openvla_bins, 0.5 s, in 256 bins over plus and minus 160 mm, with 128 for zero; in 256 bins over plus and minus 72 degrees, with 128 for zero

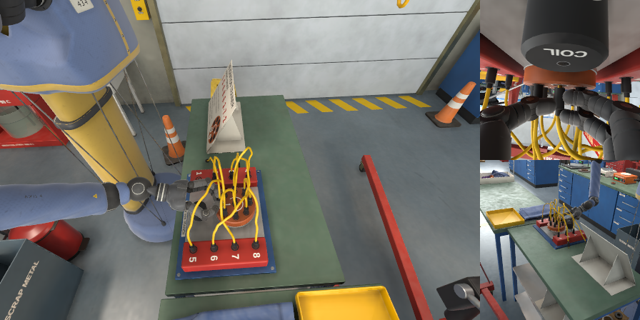R -72 141 793, 94 19 30, -6 -74 67, 7, tips 0 -17 160, 15 13 161, -15 11 159. Base. Camera 808, -1 -66 -75

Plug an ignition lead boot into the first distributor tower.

128 130 130 128 129 127 0 128 128 128 128 128 128 128 128 128 128 128 128
